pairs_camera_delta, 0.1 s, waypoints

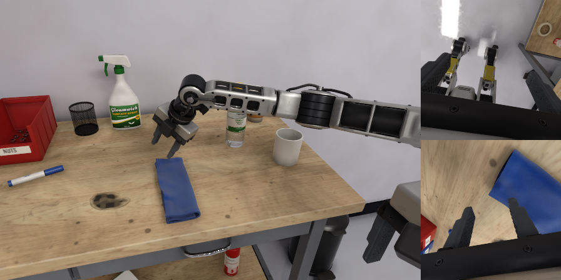R -133 19 793, -44 66 61, 75 64 -15, 50. L 219 172 300, -2 86 51, -25 -50 83, 110. Camera 1407, 2 -86 -51

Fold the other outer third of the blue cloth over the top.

R: position x=+79 y=-27 z=-38 rotation rx=-0.2 ry=+0.3 rz=-0.2 grip=+11 | L: position x=+0 y=+0 z=+0
